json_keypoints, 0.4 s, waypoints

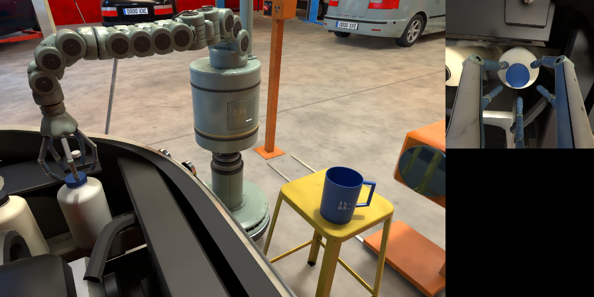R 163 -625 771, 0 0 -100, 76 65 0, 84, tips 0 -48 191, 46 -15 191, 28 39 191, -28 39 191, -46 -15 191. Camera 1031 -540 1271, -77 39 -51, 46 89 -2
{"arm": {"points": [162.6, -624.4, 891.5, 123.1, -658.1, 771.4, 202.7, -591.0, 771.6], "thumb": [0.0, -48.4, 191.0], "index": [45.5, -14.8, 190.9], "middle": [28.3, 39.0, 191.3], "ring": [-28.3, 39.0, 191.3], "little": [-45.5, -14.8, 190.9]}}

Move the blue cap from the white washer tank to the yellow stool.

{"arm": {"points": [158.6, -629.4, 861.2, 119.2, -663.3, 741.2, 198.8, -596.1, 741.3], "thumb": [0.0, -48.6, 191.0], "index": [45.9, -14.7, 191.0], "middle": [28.0, 39.3, 191.0], "ring": [-28.0, 39.3, 191.0], "little": [-45.9, -14.7, 191.0]}}
